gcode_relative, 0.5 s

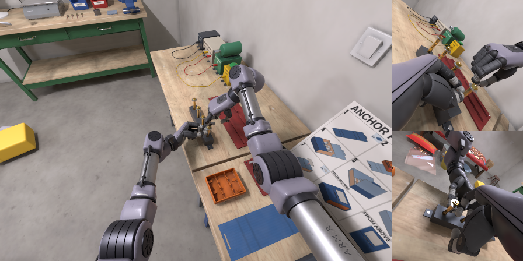R 674 -233 893, 0 0 -100, 15 99 0, 13, tips 15 26 109, 22 64 108, 5 43 74, -11 40 66, -27 38 60. L 664 -178 870, -24 -96 -16, -97 24 0, 0, tips 15 -43 123, 21 -53 125, 5 -54 124, -12 -41 61, -27 -39 55. Base. Head -16 52. Camera 233 -19 1456, 60 -17 -78, -27 -96 0

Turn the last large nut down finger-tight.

T1 G91 G1 X0.3 Y1.2 Z12.8 A0.3 B0.0 C1.8 S15.7
T1 M100 (index) 0.1 2.9 1.3
